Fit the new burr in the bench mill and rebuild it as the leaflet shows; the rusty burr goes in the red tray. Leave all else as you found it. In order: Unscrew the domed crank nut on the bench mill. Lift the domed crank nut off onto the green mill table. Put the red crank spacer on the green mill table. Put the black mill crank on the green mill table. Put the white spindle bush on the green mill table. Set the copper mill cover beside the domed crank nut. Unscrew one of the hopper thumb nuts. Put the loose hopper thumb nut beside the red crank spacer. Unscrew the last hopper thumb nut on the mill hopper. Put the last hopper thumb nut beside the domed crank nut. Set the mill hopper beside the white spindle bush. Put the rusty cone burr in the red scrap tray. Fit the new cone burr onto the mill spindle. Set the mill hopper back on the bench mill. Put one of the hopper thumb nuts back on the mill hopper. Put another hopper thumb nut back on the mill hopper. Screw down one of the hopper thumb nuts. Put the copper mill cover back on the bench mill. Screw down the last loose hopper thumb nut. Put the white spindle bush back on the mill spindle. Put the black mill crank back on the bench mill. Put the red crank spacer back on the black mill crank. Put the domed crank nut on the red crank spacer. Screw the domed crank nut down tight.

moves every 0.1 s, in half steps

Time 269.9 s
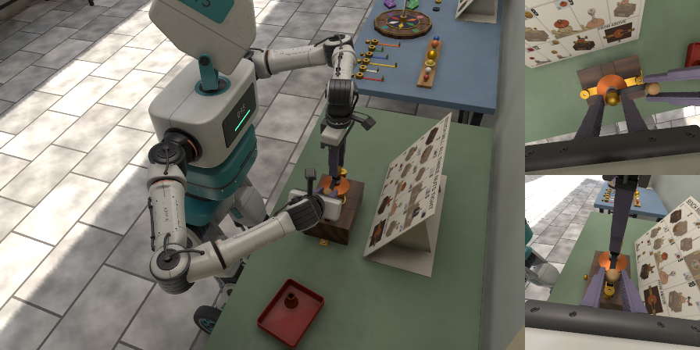C545 R530725454531557576593500463029e440691374 L537721471500600500463500407035e546668544

L500500500500382500500
L500500500500382500500
L500500500500382500500e495482503
L500500500500382500500
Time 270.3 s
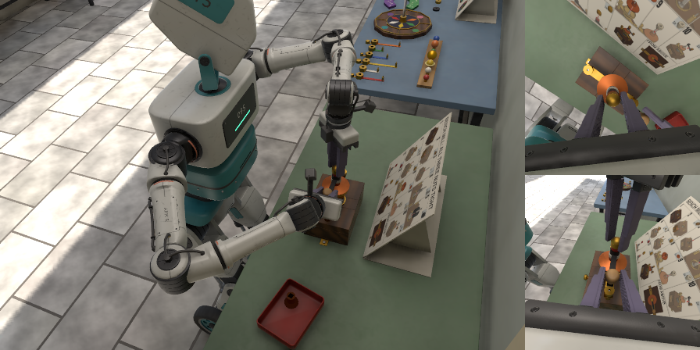C545 R530725454531557576593500463029e440691374 L537721471500600500550500413035e545664545

L500498500500382500500
L500500500500382502500e495482503
L502500500500382500500
L500500500500382500500e493480503
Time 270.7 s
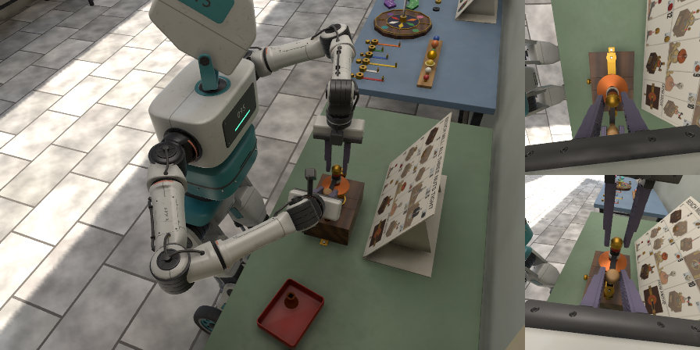C545 R530725454531557576593500463029e440691374 L537721471500600500599500485035e544660545

L498500500500384500500
L500500500500384500500e491476502
L500500500500382500500
L500500500500382500500e489476502
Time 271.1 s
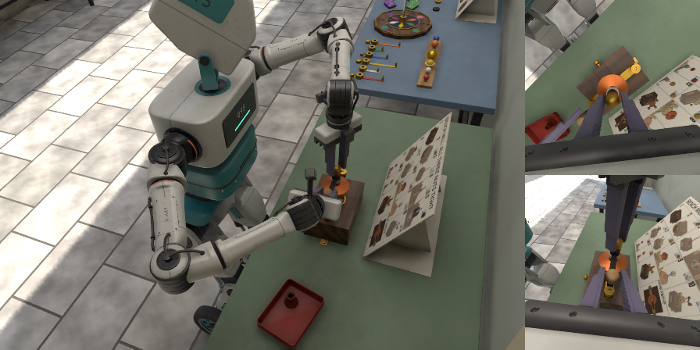C545 R530725454531557576593500463029e440691374 L537721471500600500574500568035e542655546

L500500500500382500500
L500498500500382500500e487476501
L500500500500382500500
L500500500500382500500e485472501
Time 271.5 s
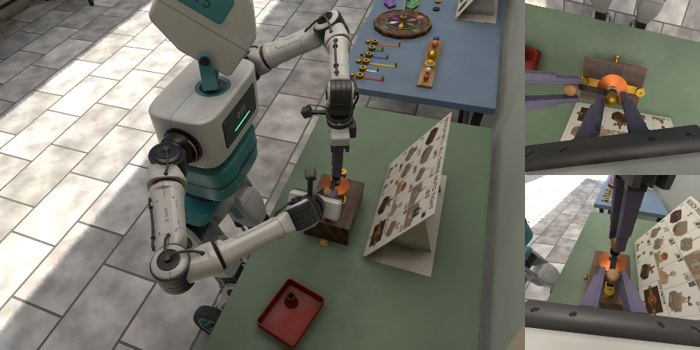C545 R530725454531557576593500463029e440691374 L537721471500600501493499600035e539650546

L500500500498382500500
L498500500498384500500
L498500500500384500500e482472498
L500498500500390500481
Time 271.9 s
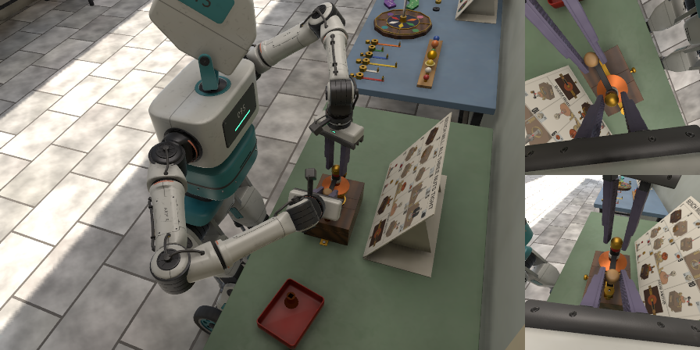C545 R530725454531557576593500463029e440691374 L537721471500600500418500558035e536644545

L500498500500432500500
L502500500500476500500
hold
L500500500
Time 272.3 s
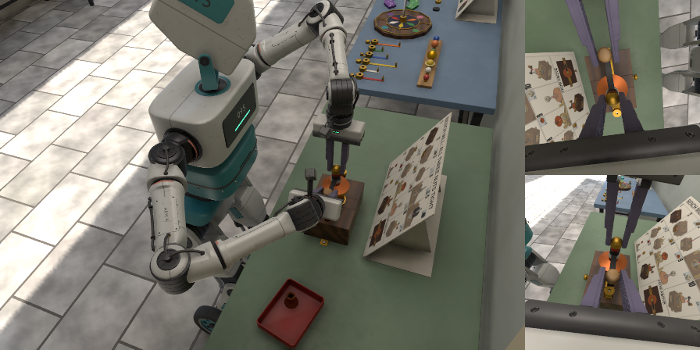C545 R530725454531557576593500463029e440691374 L537721471500600501408500540026e534642545

hold
hold
hold
L500500500500550500500e505508503
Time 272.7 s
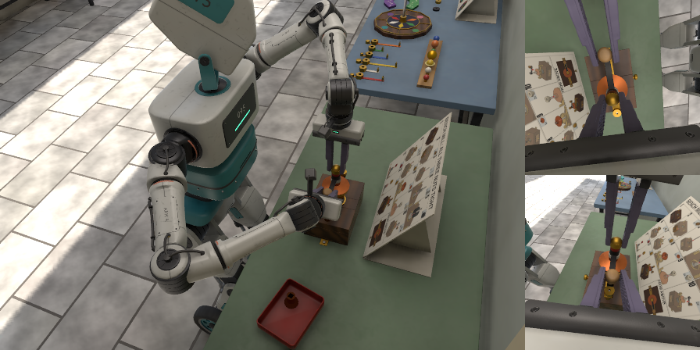C545 R530725454531557576593500463029e440691374 L537721471500600501410500545026e534642545

L500500500500600500500
L500500500500616500500e519528505
L500500500500618502500
L500500498500618502500e516528504
